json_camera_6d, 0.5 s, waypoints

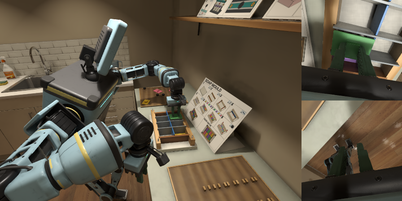R -29 251 520, 4 87 49, -38 47 -79, 22. L 158 87 976, 5 87 49, -99 9 -5, 24. Base. Camera 674, -4 -87 -49
{"right": {"position": [-0.029, 0.251, 0.520], "rotation": [0.923, 0.156, -0.352, -0.382, 0.472, -0.795], "gripper": 0.022}, "left": {"position": [0.158, 0.087, 0.976], "rotation": [0.090, 0.481, -0.872, -0.995, 0.088, -0.054], "gripper": 0.024}, "base": [0.000, 0.000, 0.000]}

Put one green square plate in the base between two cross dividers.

{"right": {"position": [-0.029, 0.252, 0.520], "rotation": [0.923, 0.157, -0.351, -0.383, 0.471, -0.795], "gripper": 0.022}, "left": {"position": [0.158, 0.091, 0.980], "rotation": [0.098, 0.482, -0.871, -0.994, 0.091, -0.062], "gripper": 0.000}, "base": [0.000, 0.000, -0.001]}
